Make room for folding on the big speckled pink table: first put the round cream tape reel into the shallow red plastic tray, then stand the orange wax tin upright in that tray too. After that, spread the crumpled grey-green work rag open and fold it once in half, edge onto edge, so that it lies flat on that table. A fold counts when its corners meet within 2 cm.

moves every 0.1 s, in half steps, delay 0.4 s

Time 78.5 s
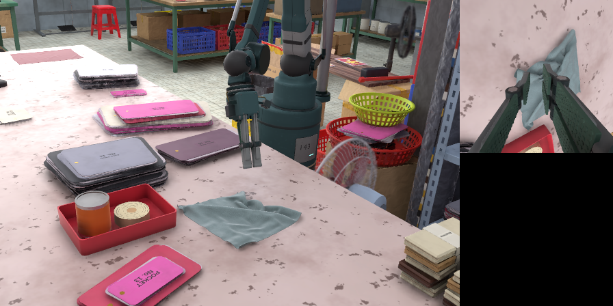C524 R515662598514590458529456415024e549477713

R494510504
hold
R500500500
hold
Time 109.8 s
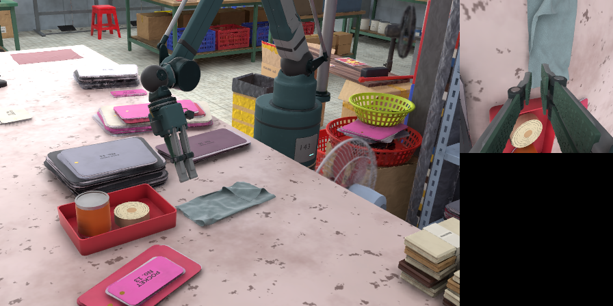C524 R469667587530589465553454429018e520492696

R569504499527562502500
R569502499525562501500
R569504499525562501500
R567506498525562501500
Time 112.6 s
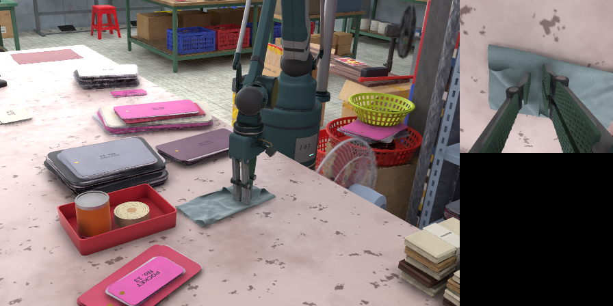C524 R515683587500600500439500421023e546492680

R500500500500500500494
R500500500500500500494
R500500500500500500495
hold
hold
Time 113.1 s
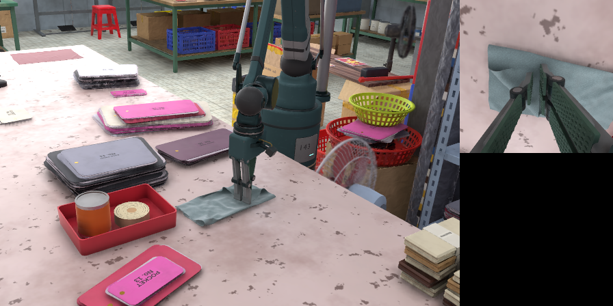C524 R515683587500600500439500421009e546492680

hold
hold
hold
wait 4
R500494500500500500510
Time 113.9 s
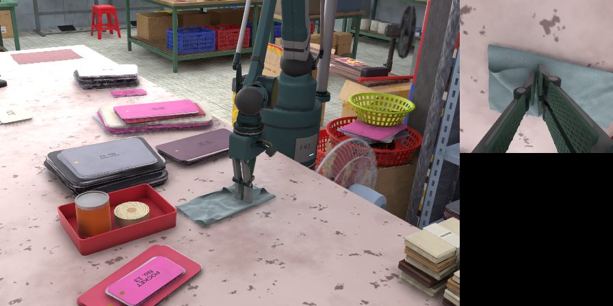C524 R515683587500600500439500421000e546492680

R500486500500500500514
R499484502
R497486501500500500523
R497490501
R497496503500500500524
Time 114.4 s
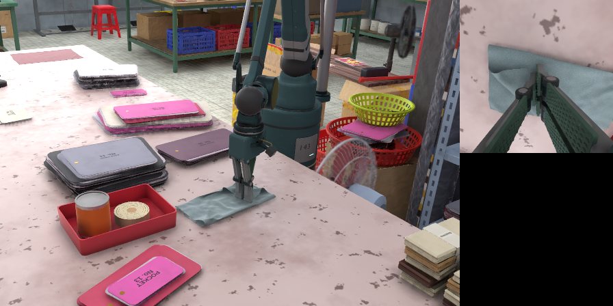C524 R515681587500600500439500421000e547491681

R497502503
R497506501
R500512500
R500518500
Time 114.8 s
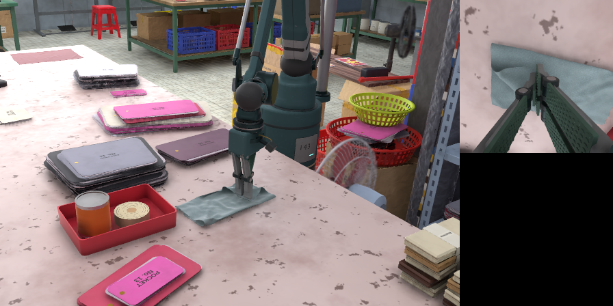C524 R514679587500600500439500421009e547490683

R500516500
R500512500
hold
hold
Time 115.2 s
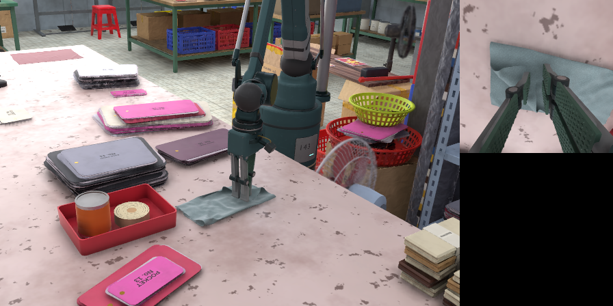C524 R514681588500600500439500421024e546491681

R500500500500500500490
R500502500500500500490
R500500500500500500490
R500500500500500500490
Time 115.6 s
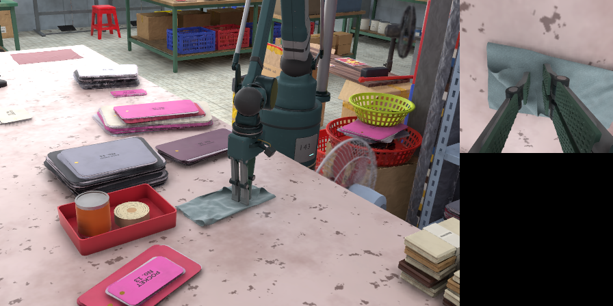C524 R514683588500600500439500421024e546492680

R500500500500500500493
R500500500500500500493
hold
R500500500500500500495
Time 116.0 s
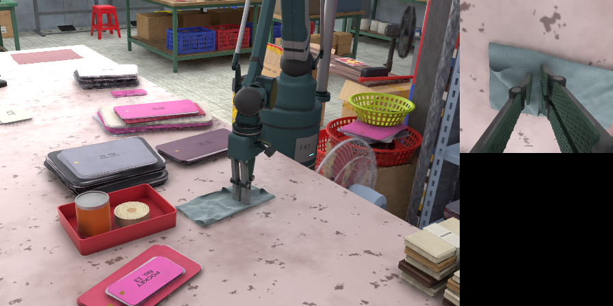C524 R514683588500600500439500421014e546492680

hold
hold
hold
hold
hold
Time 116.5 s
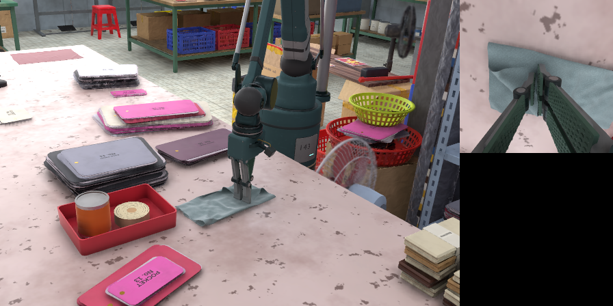C524 R514683588500600500439500421004e546492680

hold
R500490500
R497480501503500499513
R490472503508500495500
R482470502513500488524
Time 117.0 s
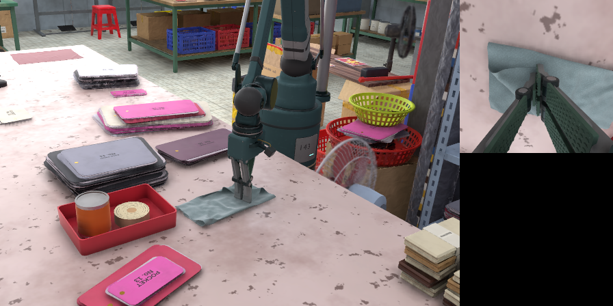C524 R514683588500600500439500421000e546492680

R477474504522500483500
R475478503524500482500
R478484502522500483500
R483488504516500487500
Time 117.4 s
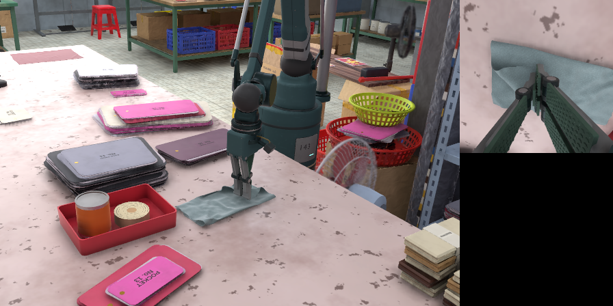C524 R512678588503600504439505421000e545491682

R491496501508500495500
R497498501504500500500
hold
hold
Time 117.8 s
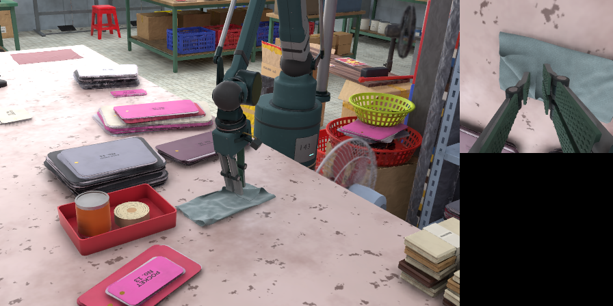C524 R508674589515597519441525423024e539496677

R506502502497500503500
R510506502491500507503
R520510504485498511500
R526516504480498514500
